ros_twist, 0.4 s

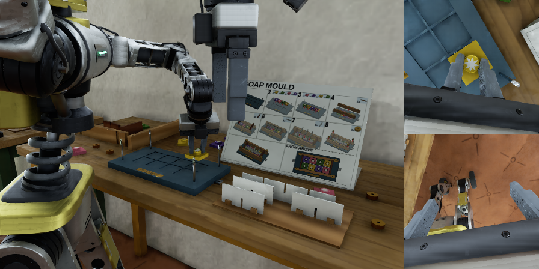R 320 -245 1154, 0 0 -100, 0 -100 0, 110. L 325 231 918, -2 39 -92, 100 7 1, 24. Base. Camera 238 -659 1233, 11 95 -29, 99 -11 0

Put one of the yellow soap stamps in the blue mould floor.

right_twist: {linear: {x: 0.000, y: 0.000, z: 0.000}, angular: {x: 0.00, y: 0.00, z: 0.00}}
right_gripper: {position: 0.110}
left_twist: {linear: {x: 0.001, y: 0.003, z: -0.050}, angular: {x: -0.01, y: 0.02, z: 0.00}}
left_gripper: {position: 0.000}
cmd_vel: {linear: {x: 0.000, y: 0.000}, angular: {z: 0.000}}
